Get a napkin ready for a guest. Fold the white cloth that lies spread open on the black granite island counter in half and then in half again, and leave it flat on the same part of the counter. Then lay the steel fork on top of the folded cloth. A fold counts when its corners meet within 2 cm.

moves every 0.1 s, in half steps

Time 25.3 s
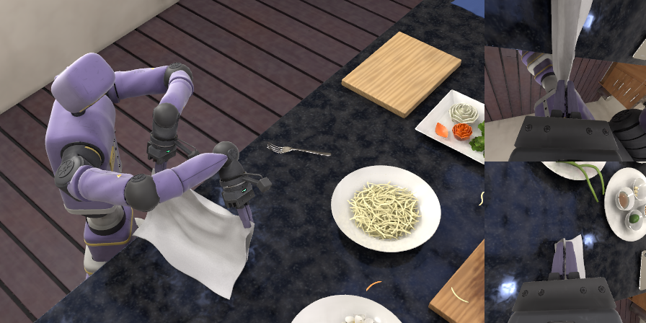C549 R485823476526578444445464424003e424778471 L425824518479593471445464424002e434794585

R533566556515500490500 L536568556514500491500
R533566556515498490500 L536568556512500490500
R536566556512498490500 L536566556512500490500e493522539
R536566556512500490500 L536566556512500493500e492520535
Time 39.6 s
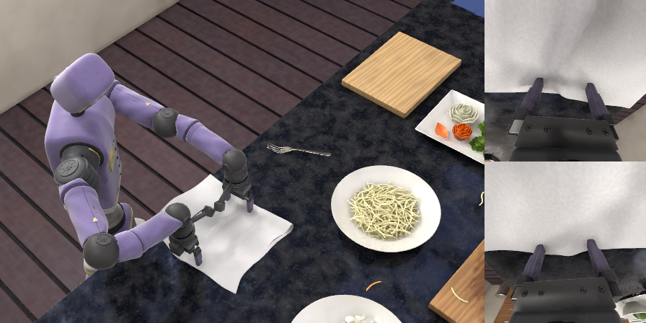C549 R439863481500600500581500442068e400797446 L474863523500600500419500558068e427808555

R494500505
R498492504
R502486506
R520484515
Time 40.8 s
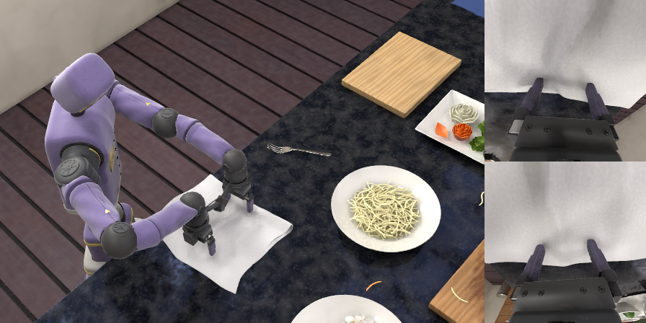C549 R449861487500600499581500441068e410795451 L474863523500600500419500559068e427808555

R485512513500508500500 L491502505500508500500
R488510510
R494506505
R497504503 L492504506
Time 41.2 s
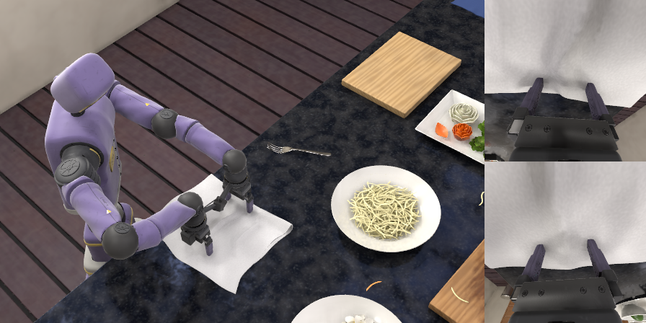C549 R447863489500600500579500439068e410796451 L474863523500600500421500561068e427808554

R497502503500500500490 L492504506500502500490e499504506
R498502504500500500490e508496506 L492504509500502500490e506506513
R501502507500500500490 L495504512500500500490
R502502509500500500490 L495504512498500501490
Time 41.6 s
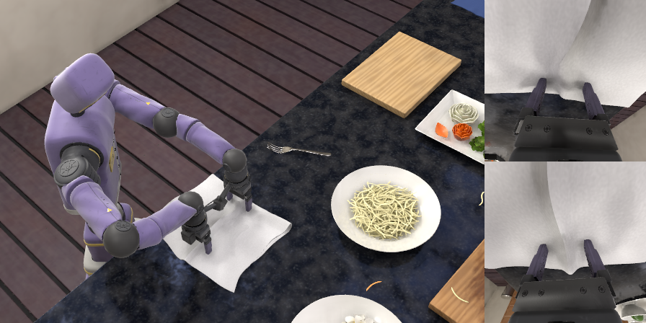C549 R447863489500600500579500439058e411795452 L474863524500600500421500561053e428808555

R500502510500500500490 L495504512500500500490
R500502510500500500490 L497504513500500500490
R501502507 L497504513500500500490
R501502507500500500490 L496504511500500500490
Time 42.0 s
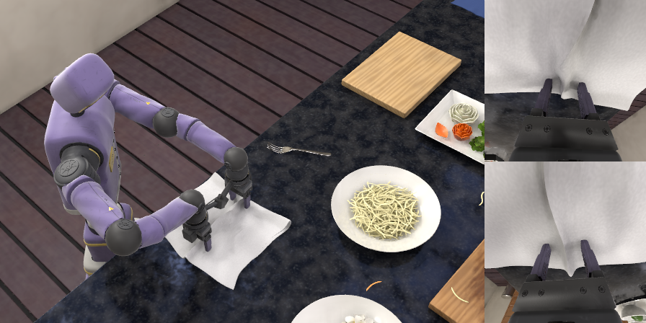C549 R448863491500600500579500439042e413795453 L475863525500600500421500561035e428808555

R500502510500500500490 L496504514500500500490
R500502510500500500490 L496504514500500500490
R501502507500500500490 L496504514500500500490
R501502507500500500490 L497504513500500500490
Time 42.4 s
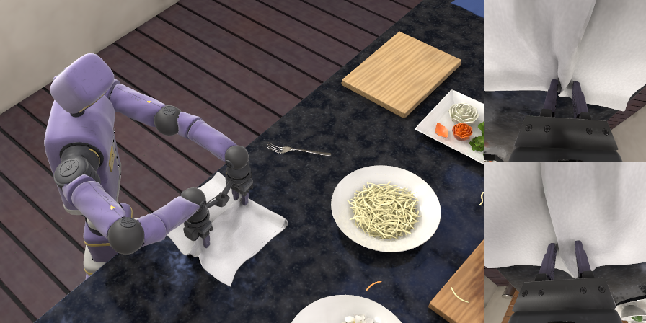C549 R449863492500600499579500439023e414795454 L476863527500600500421500562018e429808557

R501502507500500500490 L497504513500500500490
R501502507500500500490 L497504513499500498491
R499502508500500500490 L497504513500500497492
R500502510500500500494 L497504513500500500494
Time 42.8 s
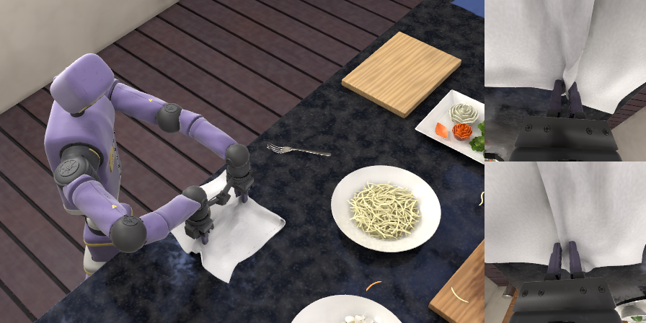C549 R449863494500600499579500439006e415795455 L476863528500600499421500562010e430808560

R499502508500500500494 L496504514500500500495
R501504507 L495504512500500500495
R502504509 L497504513
hold
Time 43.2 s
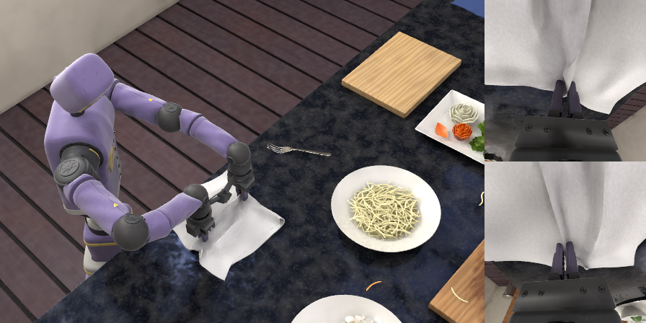C549 R450863495500600499579500439003e416795456 L477863529500600499421500561007e430808560

L495504507
R497502503
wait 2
R495502504500500500509 L492504509500500500515
R494502505500500500521 L489504512500500500517
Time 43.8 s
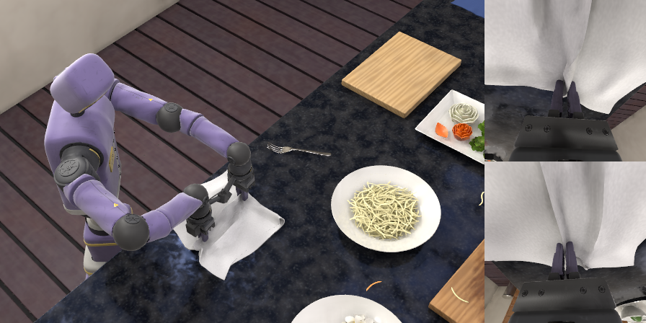C549 R450863495500600499579500439003e416795456 L477863530500600500421500561012e430808561

R492502506 L488502510
R493502504502500499525 L486502509500500500512
R493502504 L486502509
R493502504500500500513 L486502509500500500513
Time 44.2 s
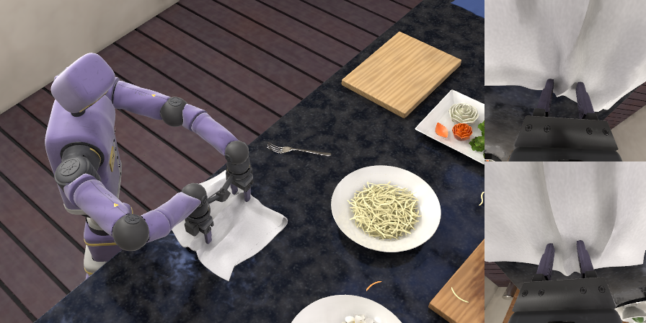C549 R449863496500600500579500439036e416795456 L476863531500600500421500561036e432808566

R491502505 L486502509
R492502506500500500512 L488502510500500500512
R492502506 L488502510
R491502505500500500508 L488502507500500500507
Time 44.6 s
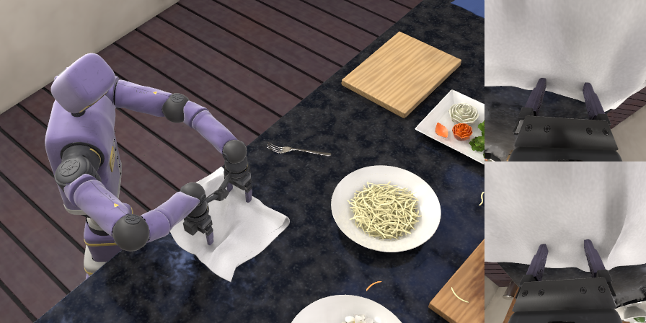C549 R448863497500600500579500439059e416795456 L474863532500600500421500561059e433809570

R493502504 L489502509
R494502505500500500503 L489502509500500500503
R494502505 L489502506
R495500504 L492500506
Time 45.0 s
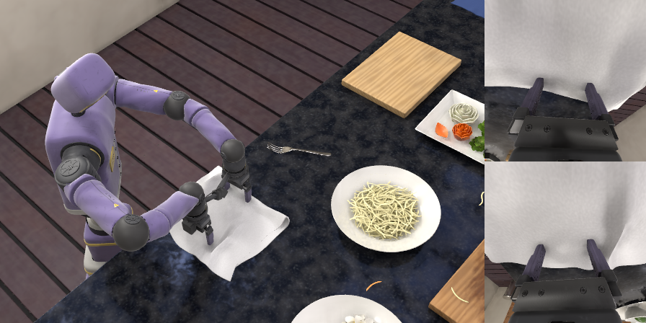C549 R447863497500600500579500439067e416795456 L473863533500600500421500561067e433809573

R494492502 L494492505
R494484502 L494484505
R497486503 L494486502
L494494502
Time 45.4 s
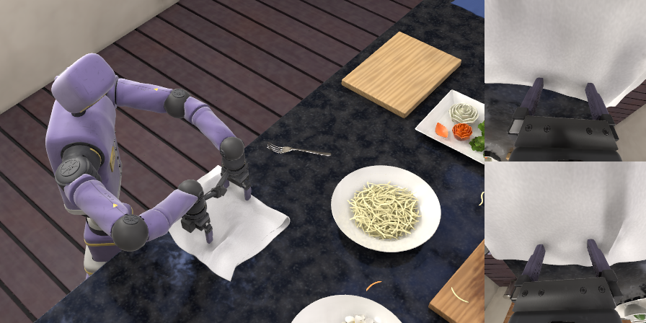C549 R447861497500600500579500439068e415794455 L473861533500600500421500561068e433808574

hold
hold
hold
R505500496 L505500496
R512500490 L511502488
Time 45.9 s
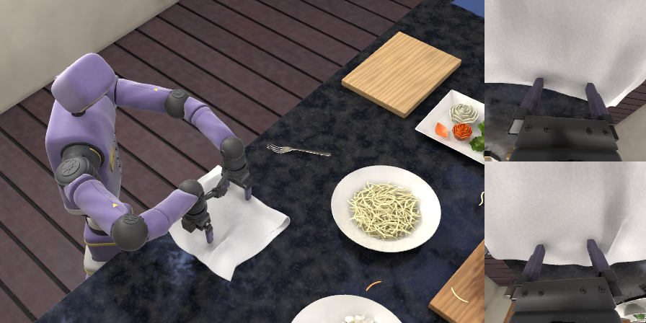C549 R448861497500600500579500439068e415794455 L474861532500600500421500561068e433808572

R511506491 L508506488
R506510495 L502508496500500500500
R502508499 L497508503
R497506503 L495506504
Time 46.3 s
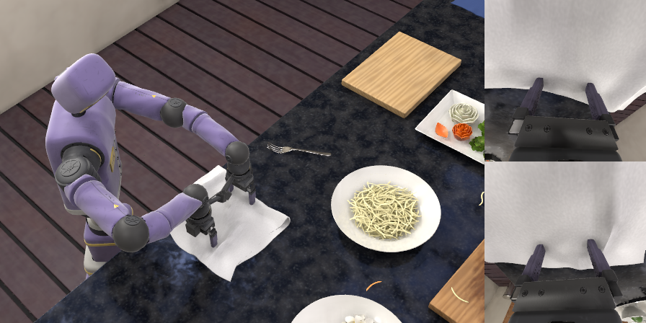C549 R450863495500600500579500439068e416795455 L476863530499600500421500561068e431808565

R495504504 L494504505
R497502503500500500490 L491504505500500500490
R495502504500500500490 L489504506500500500490
R494502505500500500490 L488504507500500500490
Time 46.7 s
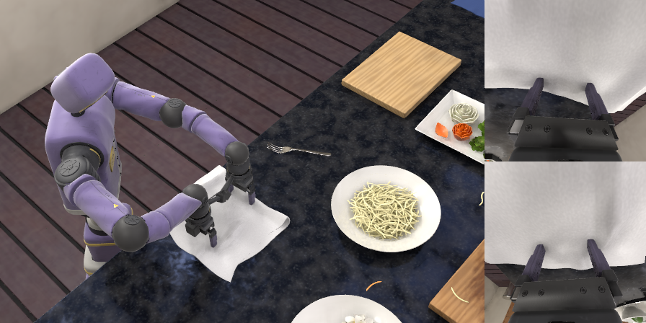C549 R449863495500600500579500439063e416795455 L476863530500600500421500561060e431808565

R492502506500500500490 L488504510500500500490
R492502506500500500490 L488504510500500500490
R491502508500500500490 L488504510500500500490
R489502506500500500490 L489504509501500502490
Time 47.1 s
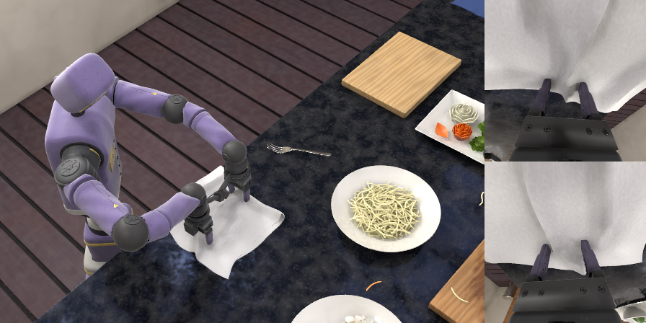C549 R448863496500600500579500439048e416795456 L474863531500600500421500561043e432809569

R491504505500500500490 L489504509
R491504505500500500490 L488504507500500500490
R492504506498500501490 L488504507500500500490
R492504506498500501490 L489504509500500500490
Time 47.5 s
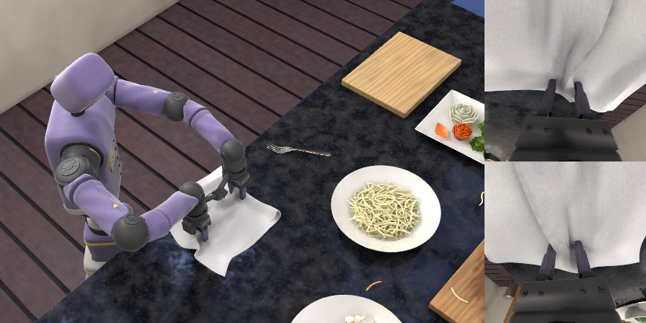C549 R447863497500600500579500439029e416795456 L473863532500600500421500561029e433809572

R489502506500500500490 L489504509
R489502506500500500490 L489504509500500500493
R491504505 L489504509
R491502505500500500492 L489504509501500502493
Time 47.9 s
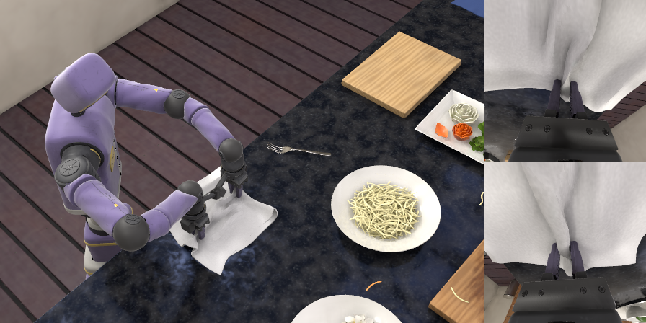C549 R446863498500600499579500439017e416795456 L472863533500600500421500561014e433809575

R489502506 L489504509
R491504508 L489504509
R491502508 L489504509
R489502506 L489504509
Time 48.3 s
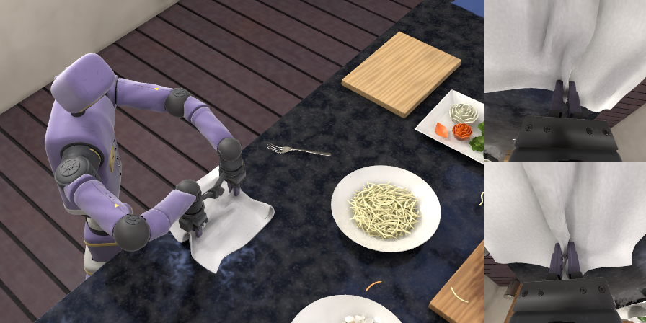C549 R445863499500600500579500439008e416795456 L471863534500600500421500561007e433809576

R489504506 L489504509
R489502506 L489504509
hold
hold
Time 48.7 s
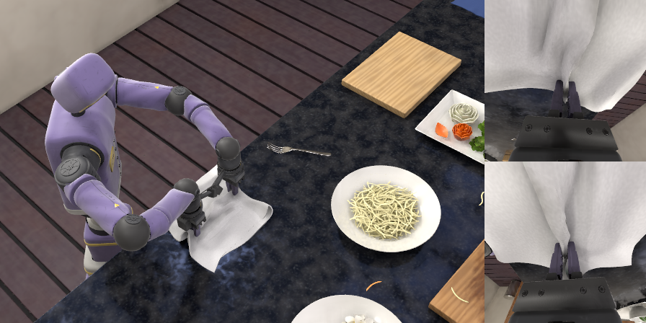C549 R444863500500600500579500439008e416795456 L470863535500600500421500561007e434809578

hold
hold
hold
R502482496496500495500 L502484499496500495500e501486502
R511458488491498489500 L509460492491498489500
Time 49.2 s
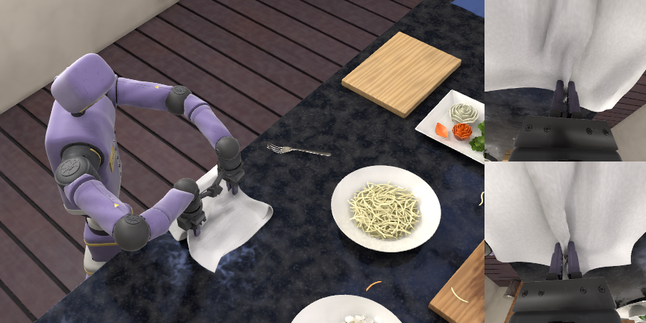C549 R444862499501600498579498439007e416794456 L470862535501600499421502561004e434808579

R522436482488498482495 L520436483486498483495
R528422477484498477500e488464495 L526420476484498477500
R534420469480498475500e490462500 L533418470481498474500
R540420464478498474500e490468500 L537422467480498473500
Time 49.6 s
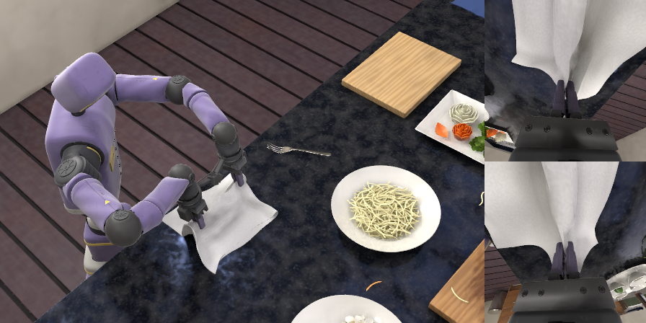C549 R451846494517598487578478441004e413787454 L477846529517598487422521559003e434801581

R545424463478500474500e493476501 L543426464479500471500
R546430462479500471500e494480502 L545428463479500471500
R548436460479500471500e494482502 L546436462479500471500
R547440459479500471500 L545442460480500473500
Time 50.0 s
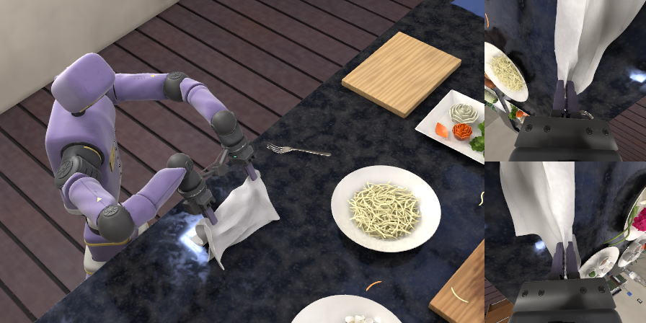C549 R461830485537589472571454447004e410782454 L487830520537589472429546553003e434795577

R542450463481500474500 L543452464481500474500
R539460468482502478500 L537462469482500476500
R531470475485500482500 L529472476486500480500
R523478481490500485500 L522480482489500486500
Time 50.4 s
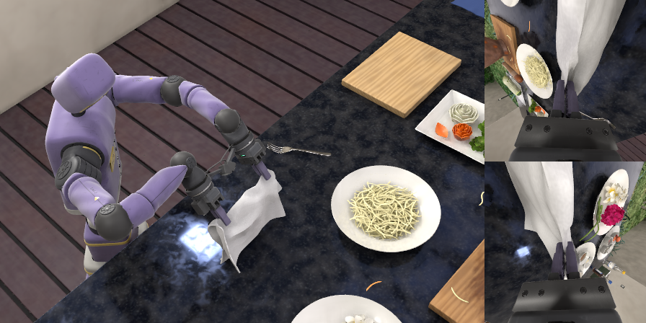C549 R470821477550577461562437454003e409781453 L496821512550577462438563547003e433794571

R511488491495500491500 L509488492
hold
hold
hold
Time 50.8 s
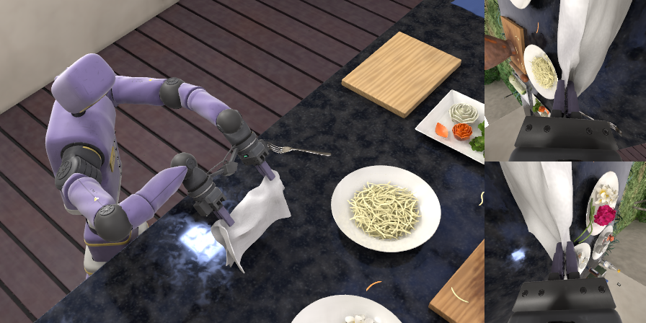C549 R472820476553574460560433455003e409781453 L498820511553575460440566545003e433793569

hold
hold
hold
L493500504
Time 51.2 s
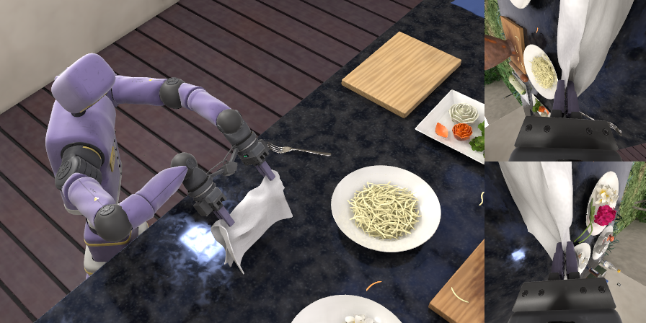C549 R472820476553575460560433455003e409781453 L498820511553575460440566545003e433794569

hold
hold
hold
hold
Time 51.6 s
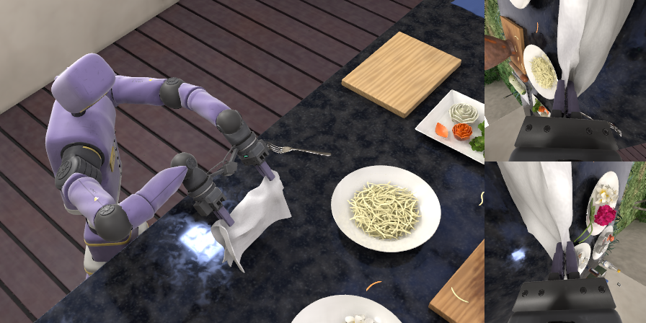C549 R472820476553575460560433455003e409781453 L498820511553575460440566545003e433794569

hold
hold
hold
hold
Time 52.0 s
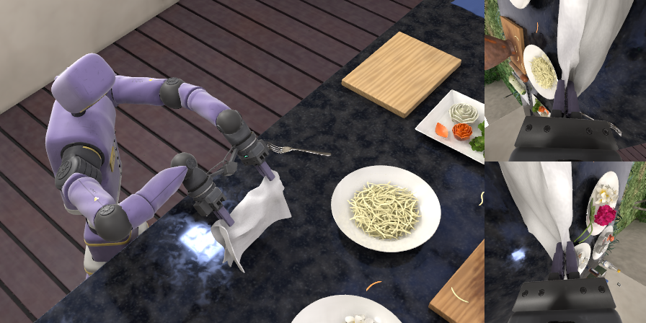C549 R472820476553575460560433455003e409781453 L498820511553575460440566545003e433794569

hold
hold
hold
R484492508504504507500 L487496506501504502500
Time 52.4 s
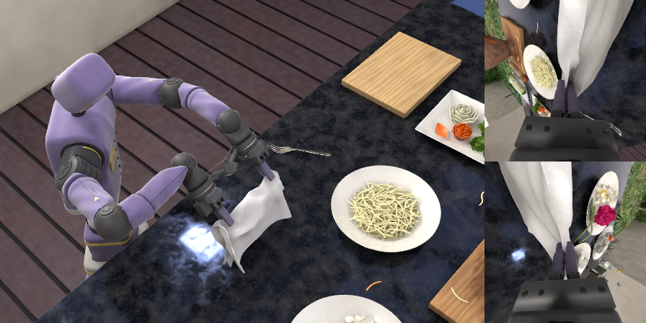C549 R472820476552575460560434455003e409781453 L498820511552575460440566545003e433794569

R469486515509510514500 L476492509504508505500
R458482522514514517500 L469492513506512508500
R450482528517516520500 L467492514509516511500
R449490532519518520500 L467496514510518510500
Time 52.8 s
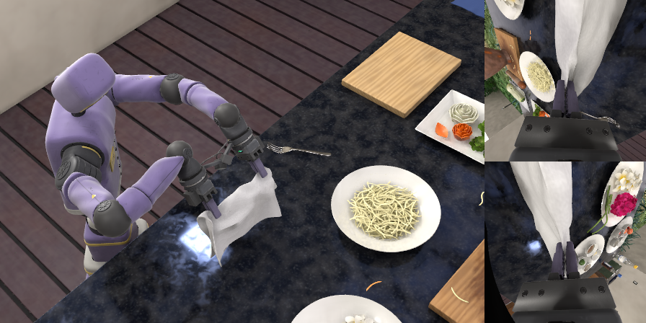C549 R462817481538585464562448442003e409779454 L492819513543580459441559555003e433792572

R450496534519520520500 L469502515510520510500
R452500537519520520500 L470504517512520511500
R453500541521520519500e507488512 L471506519512520511500
R458500540520520517500e506488511 L474508519510518510500
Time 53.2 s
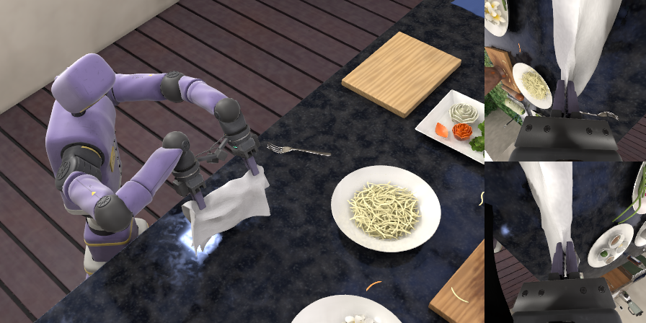C549 R453817489520594474558467426003e410776456 L487820516531587461447550568003e433792574

R462500536517518514500 L477508516509518508500
R469500531515514511500 L480508514507514505500
R478500523512510508500 L485510513507510505500
R491506505509498505500 L486512511507498505500
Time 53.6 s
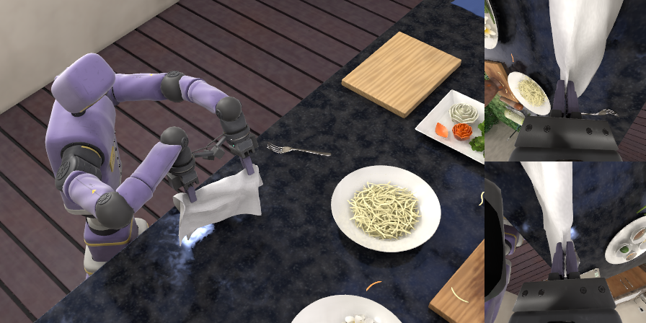C549 R448817494511598482554479418003e410775457 L484822518523590463451543575003e434792574

R503514487505486503500 L486516509508484504500
R511520478505476503500 L486518509509476505500
R514524476505472503500 L485522510509472508500
R515526477503472503500 L483522511509472508500
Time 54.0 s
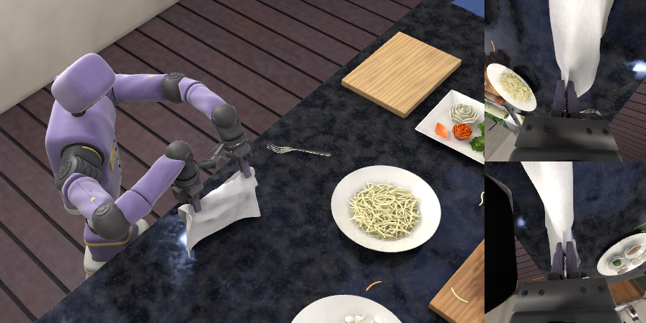C549 R451823489511599488568484429003e408780453 L482827519524593474435536567003e434793574

R515526480503472503500 L482522512510472510500
R514526486504472505500 L482522512509472511500
R517524489504472505500 L482520512509472511500e498498481
R517522489504472505500 L480518514509472514500
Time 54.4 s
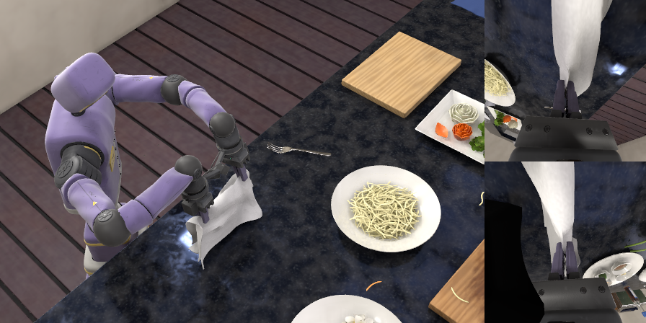C549 R455829485509599493583489445003e408784452 L479832521521597486419525553003e434794573

R516524492504472505500 L479518515508472516500
R516526494504472505500 L479522515508472516500
R517528496502472506500 L479524515507474515500
R517536499502474506500 L477528516507474515500
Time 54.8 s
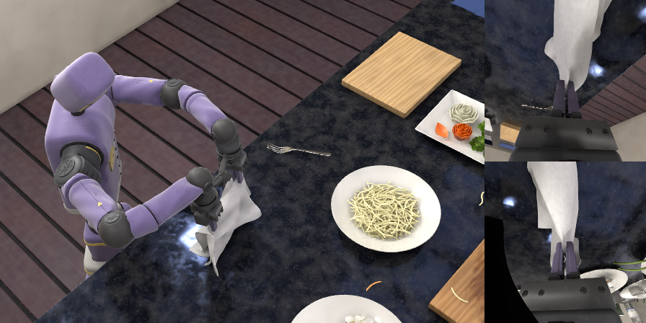C549 R459835483505600498593495464003e410786452 L475837524511599495407512536003e433795570

R517542502502474506500 L477536516507474515500
R514544501501478504500 L479540512505478512500
R510542502501482504500 L482538510503482510500
R505536503501486504500 L485532510502486509500
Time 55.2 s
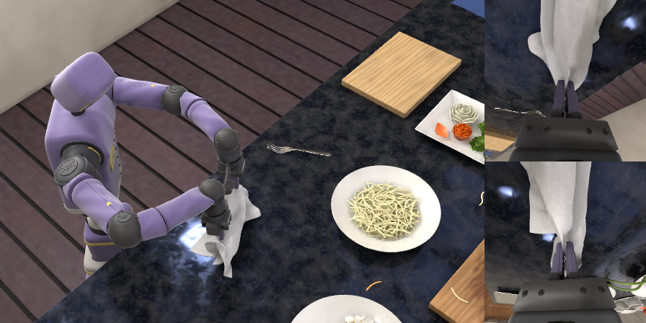C549 R463845483500600499598500479003e414790455 L472846526502600500402502521003e433800569

R505528503501490502500 L486526509501490507500
R503516503500494500500
L493502504500498500500
hold
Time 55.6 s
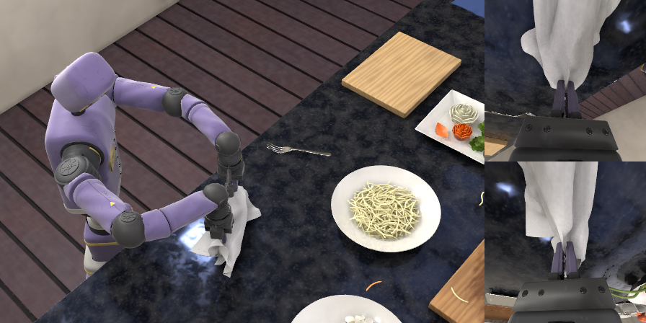C549 R464849483500600499599500483003e416791456 L471849526500600500401500517003e433802569

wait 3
L495498504
L497498505
hold
hold
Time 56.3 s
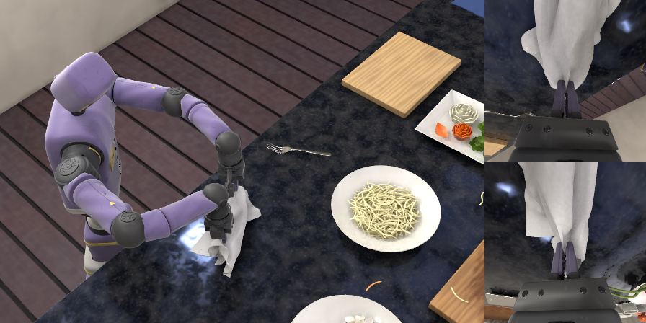C549 R464849483500600499599500483003e416791456 L471849526500600500401500517003e433802569

hold
R495472497501496502500 L488472502500498503500
R494444492500494503500 L482444497500494503500
R491428489501490504500 L474428493501490504500
